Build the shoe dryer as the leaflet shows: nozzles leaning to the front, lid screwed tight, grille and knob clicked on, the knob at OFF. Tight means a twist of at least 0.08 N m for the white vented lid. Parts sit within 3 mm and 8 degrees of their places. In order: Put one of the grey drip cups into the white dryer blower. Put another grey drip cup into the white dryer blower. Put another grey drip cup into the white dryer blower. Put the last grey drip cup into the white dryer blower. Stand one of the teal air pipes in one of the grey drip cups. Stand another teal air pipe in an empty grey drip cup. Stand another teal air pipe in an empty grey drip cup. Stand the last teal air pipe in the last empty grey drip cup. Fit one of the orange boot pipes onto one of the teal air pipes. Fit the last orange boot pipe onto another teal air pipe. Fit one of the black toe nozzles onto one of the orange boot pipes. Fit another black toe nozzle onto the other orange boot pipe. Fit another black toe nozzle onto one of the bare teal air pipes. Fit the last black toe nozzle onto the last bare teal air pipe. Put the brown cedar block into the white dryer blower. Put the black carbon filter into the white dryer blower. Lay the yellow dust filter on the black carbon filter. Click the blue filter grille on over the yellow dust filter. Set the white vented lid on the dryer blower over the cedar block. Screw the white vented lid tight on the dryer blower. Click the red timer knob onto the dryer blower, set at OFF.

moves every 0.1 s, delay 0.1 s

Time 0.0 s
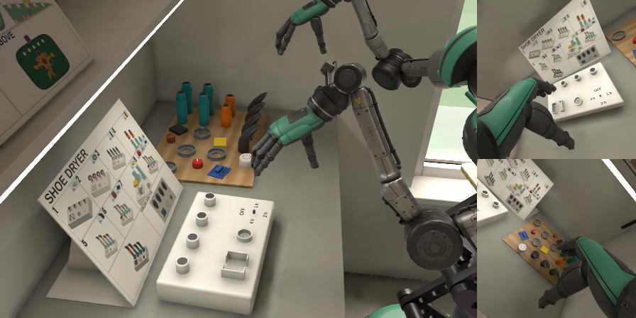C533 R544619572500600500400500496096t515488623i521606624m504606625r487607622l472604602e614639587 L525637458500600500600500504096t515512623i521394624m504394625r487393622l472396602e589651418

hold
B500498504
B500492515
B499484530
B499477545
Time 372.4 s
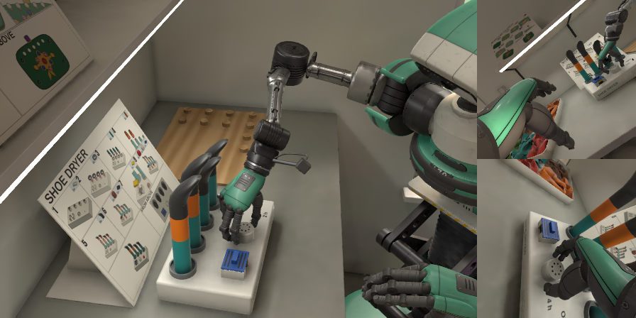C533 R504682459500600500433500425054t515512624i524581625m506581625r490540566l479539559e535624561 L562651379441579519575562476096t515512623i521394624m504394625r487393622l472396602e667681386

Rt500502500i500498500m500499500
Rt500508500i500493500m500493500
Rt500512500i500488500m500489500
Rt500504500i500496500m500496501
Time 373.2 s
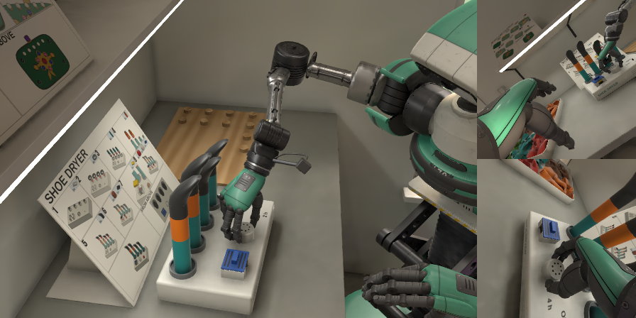C533 R504682459500600500434500425040t515519624i523574625m506574624r490540564l479539558e535624561 L562651379441579519575562476096t515512623i521394624m504394625r487393622l472396602e667681386

Rt500511499i500495500m500496500r500500497l501501498
Rl500500498
Rr500500497l500500498
Rt501512498r500500497l500500498
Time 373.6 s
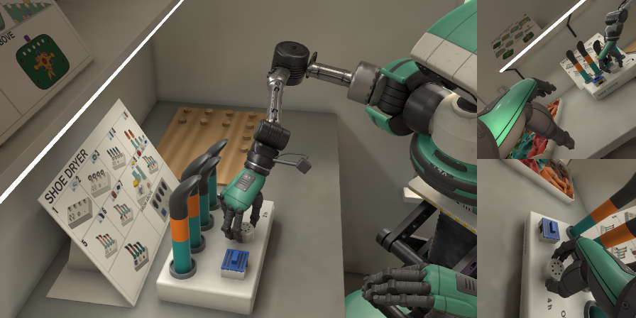C533 R504682459500600500434500425039t515519624i524573625m506573625r490540561l479540555e535624561 L562651379441579519575562476096t515512623i521394624m504394625r487393622l472396602e667681386

R500500500500502500500l500501498
R500501500500504500500r500501497l500501498
R499501500500508500500l500501498
R499502500500511500500
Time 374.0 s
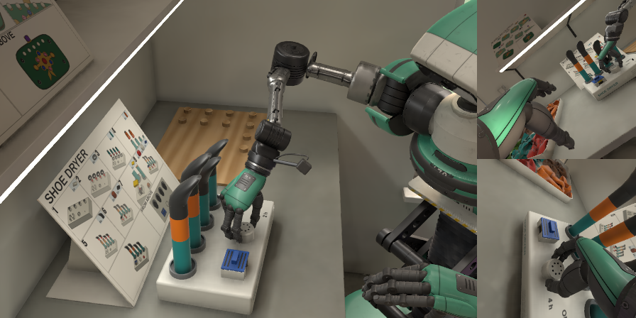C533 R504682459500600500431500428038t515520624i524573625m506573625r490541558l479541553e535624561 L562651379441579519575562476096t515512623i521394624m504394625r487393622l472396602e667681386

R499502500500512500500
R500501499501512500500t501511498r500501499l500501499
R500502499501512500500
R499502500500512500500
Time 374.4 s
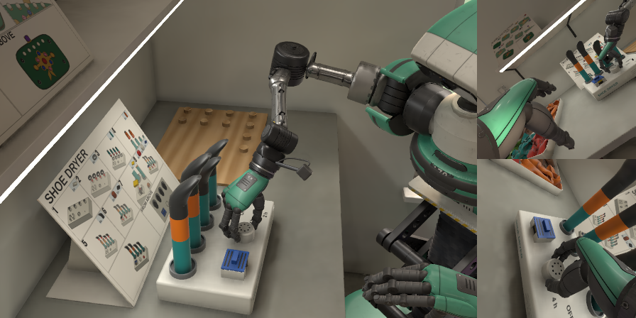C533 R504682459500600500419500441038t515520624i524573625m506573625r490542557l478542551e534624559 L562651379441579519575562476096t515512623i521394624m504394625r487393622l472396602e667681386

R499501500500512500500t502512498r500502499
R499501500500512500500
R499501500500513500500
R500501500500513500500
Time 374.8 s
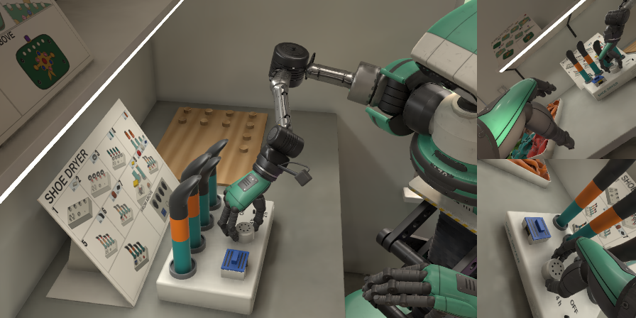C533 R504682459500600500410499456038t515519624i524572625m506572625r490543556l478542551e534623556 L562651379441579519575562476096t515512623i521394624m504394625r487393622l472396602e667681386

R499502500501512500500
R499502500501512500500
R499501500500512500500
R499501500500513500500
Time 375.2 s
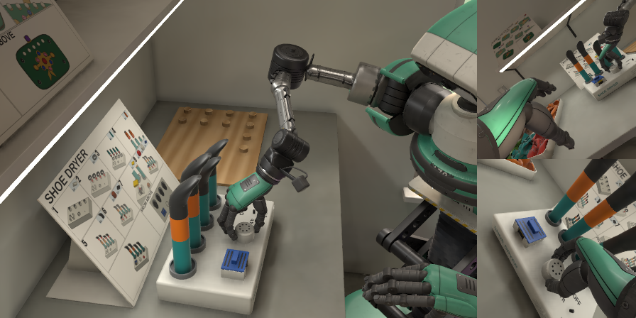C533 R504682459500600500404500472038t515519624i524573625m506573625r490543556l478542551e533623552 L562651379441579519575562476096t515512623i521394624m504394625r487393622l472396602e667681386

R499502500500513500500
R499502500500512500500
R499501500501512500500
R499502500501513499500
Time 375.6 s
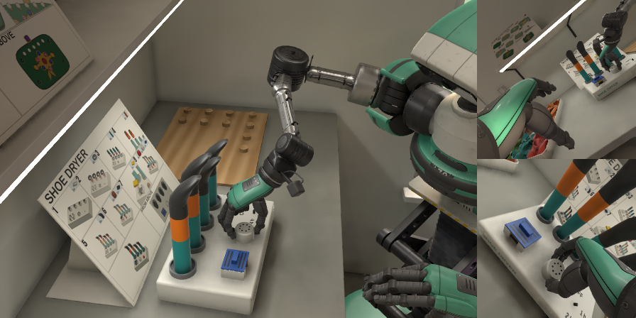C533 R504682459499600499401499489038t515519624i524572625m506573625r490543556l478542551e532623548 L562651379441579519575562476096t515512623i521394624m504394625r487393622l472396602e667681386

R499502500500513499500
R499501500500512500500
R499501500500512500500
R499502500500512500500
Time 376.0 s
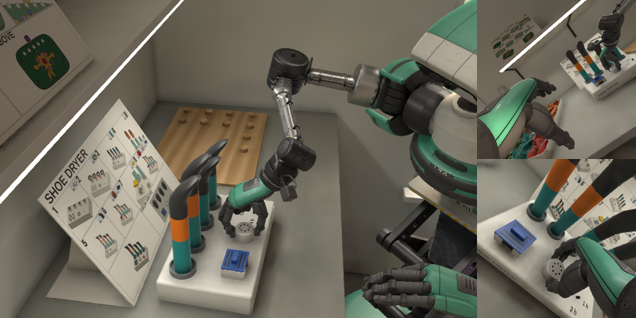C533 R504682459500600500400500507038t515519624i524572625m506573625r490543556l478542551e532623544 L562651379441579519575562476096t515512623i521394624m504394625r487393622l472396602e667681386

R499502500500513500500
R499501500501513500500
R499502500501512500500
R499502500500512500500t503512498
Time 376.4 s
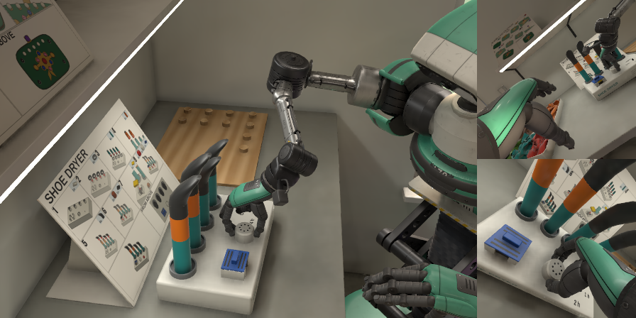C533 R504682459500600500403500525038t514519624i524572625m506573625r490543556l478542551e532623539 L562651379441579519575562476096t515512623i521394624m504394625r487393622l472396602e667681386

R499501500500512500500
R499502500500512500500
R499502500500513500500
R499501500501513500500
